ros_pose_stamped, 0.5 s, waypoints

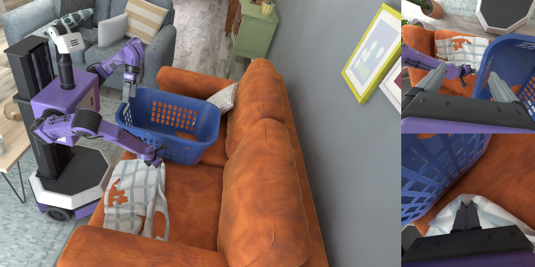R 555 -75 99, 24 48 -84, 82 -57 -9, 4. L 378 -35 466, 0 -31 -95, 0 95 -31, 94. Camera 713 -1031 1202, 3 76 -65, 98 13 18
right_pose: {position: {x: 0.5554, y: -0.0753, z: 0.0991}, orientation: {x: -0.857, y: -0.432, z: -0.225, w: 0.166}}
right_gripper: {position: 0.0041}
left_pose: {position: {x: 0.3783, y: -0.0347, z: 0.4655}, orientation: {x: -0.002, y: -0.988, z: 0.157, w: 0.000}}
left_gripper: {position: 0.0940}

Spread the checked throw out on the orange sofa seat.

right_pose: {position: {x: 0.6495, y: -0.0457, z: 0.0613}, orientation: {x: -0.902, y: -0.253, z: -0.280, w: 0.212}}
right_gripper: {position: 0.0030}
left_pose: {position: {x: 0.3780, y: -0.0346, z: 0.4658}, orientation: {x: -0.002, y: -0.988, z: 0.157, w: 0.000}}
